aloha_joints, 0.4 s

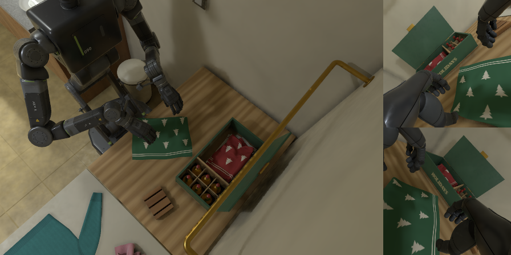R joints 27 34 -54 118 12 -67 38, 424 -76 896, 18 2 -98, 89 43 17, 49, tips 15 15 125, 21 79 125, 4 79 125, -13 79 122, -28 81 109. L joints 5 17 -31 124 -6 -77 28, 406 110 897, 18 1 -98, -98 13 -18, 49, tips 15 -15 125, 21 -79 125, 4 -79 126, -13 -79 121, -28 -81 110. Torso joints 380. Base. Camera 849 -337 2052, -23 35 -91, 74 67 7
[0.083, 0.294, -0.534, 2.157, -0.108, -1.346, 0.490, 0.51, 0.015, -0.015, 0.125, 0.021, -0.079, 0.125, 0.004, -0.079, 0.126, -0.013, -0.079, 0.121, -0.028, -0.081, 0.110, 0.477, 0.595, -0.950, 2.061, 0.212, -1.168, 0.665, 0.51, 0.015, 0.015, 0.125, 0.021, 0.079, 0.125, 0.004, 0.079, 0.125, -0.013, 0.079, 0.122, -0.028, 0.081, 0.109, 0.380, 0.000, 0.000, 0.000]

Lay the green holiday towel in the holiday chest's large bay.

[0.085, 0.237, -0.557, 2.152, -0.197, -1.416, 0.529, 0.52, 0.015, -0.015, 0.125, 0.021, -0.079, 0.125, 0.004, -0.079, 0.126, -0.013, -0.080, 0.121, -0.028, -0.082, 0.110, 0.538, 0.624, -0.952, 2.004, 0.357, -1.088, 0.559, 0.52, 0.015, 0.015, 0.124, 0.021, 0.079, 0.125, 0.004, 0.078, 0.125, -0.013, 0.079, 0.122, -0.028, 0.081, 0.109, 0.380, 0.000, 0.000, 0.000]
